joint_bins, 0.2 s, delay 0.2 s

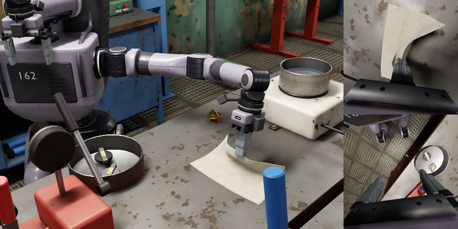R joints 154 -13 -118 55 -17 101 -122, 335 66 325, 0 0 -100, 0 100 0, 94. L joints 93 79 -78 52 95 -96 22, 405 656 69, 19 -16 -97, -72 65 -25, 2. Torso joints 306. Camera 1384 554 713, -88 -8 -47, -7 100 -4

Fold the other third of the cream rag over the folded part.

128 128 128 128 128 128 128 255 129 119 125 130 117 124 137 0 128
